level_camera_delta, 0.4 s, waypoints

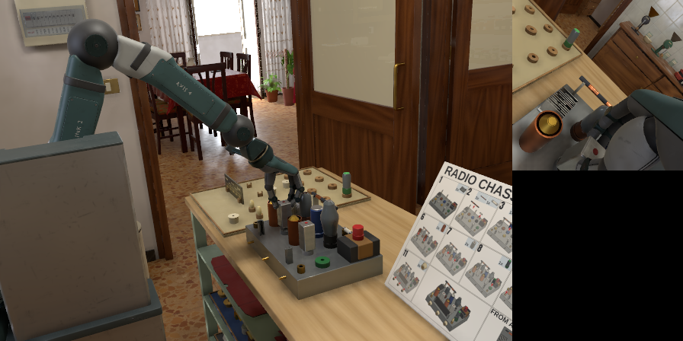R 33 465 1119, -1 100 -2, 91 1 41, 24, tips 15 26 124, 21 65 125, 4 65 125. Base. Camera 1422, -3 32 95, 100 8 0

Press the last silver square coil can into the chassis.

R500504500500500500485t503526491i499485495m500487495
